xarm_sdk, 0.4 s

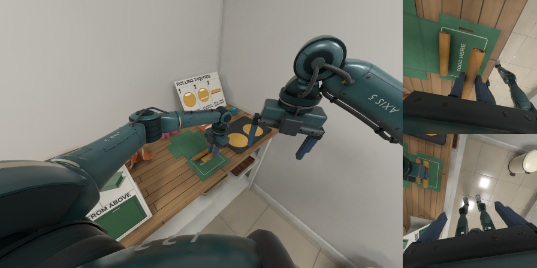R 414 -46 330, 0 0 -100, 0 -100 0, 110. L 543 158 87, -19 10 -98, -46 -89 0, 24. Base. Camera 108 33 584, 71 30 -64, 39 -92 0
right.set_servo_cartesian([414.2, -46.1, 329.6, 180.0, 0.0, 0.0])
right.set_gripper_position(850)
left.set_servo_cartesian([543.0, 157.8, 86.6, 179.9, 12.2, -27.6])
left.set_gripper_position(186)
base.move(0.0, 0.0, 0.0)

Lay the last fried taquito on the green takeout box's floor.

right.set_servo_cartesian([414.1, -46.1, 329.7, 180.0, 0.0, 0.0])
left.set_servo_cartesian([540.0, 148.5, 62.5, 179.9, 12.0, -27.6])
left.set_gripper_position(151)
base.move(0.1, -0.1, 0.0)
